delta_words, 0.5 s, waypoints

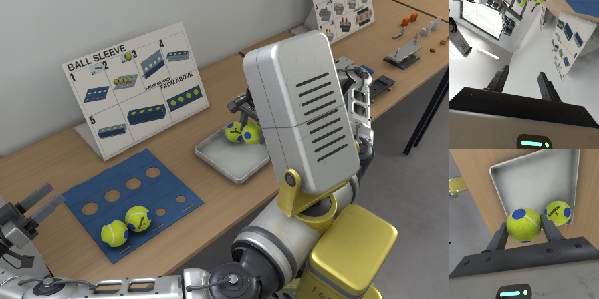R 132 795 876, 0 100 0, -73 0 68, 64. L -345 729 571, 66 -23 72, -64 34 69, 60. Base. Camera 899, 4 70 71, 100 -6 0

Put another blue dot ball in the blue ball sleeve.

R left 151 down 4 near 131 close 9 L right 0 B500500500
